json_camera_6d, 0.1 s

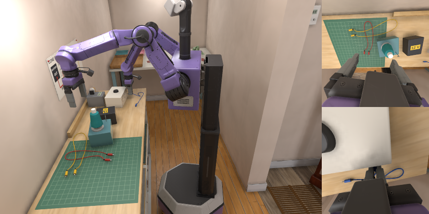R -234 -109 1668, 5 87 50, 8 -50 86, 11. L -395 -36 1030, 5 87 50, 18 -50 85, 94. Base. Camera 770, -5 -87 -50
{"right": {"position": [-0.234, -0.109, 1.668], "rotation": [-0.996, 0.008, 0.093, 0.076, -0.499, 0.863], "gripper": 0.011}, "left": {"position": [-0.395, -0.036, 1.030], "rotation": [-0.983, -0.045, 0.180, 0.178, -0.498, 0.849], "gripper": 0.094}, "base": [0.000, 0.000, 0.000]}

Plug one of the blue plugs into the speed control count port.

{"right": {"position": [-0.241, -0.108, 1.669], "rotation": [-0.996, 0.007, 0.092, 0.076, -0.499, 0.863], "gripper": 0.000}, "left": {"position": [-0.395, -0.036, 1.030], "rotation": [-0.983, -0.046, 0.180, 0.179, -0.498, 0.849], "gripper": 0.094}, "base": [0.000, 0.000, 0.000]}
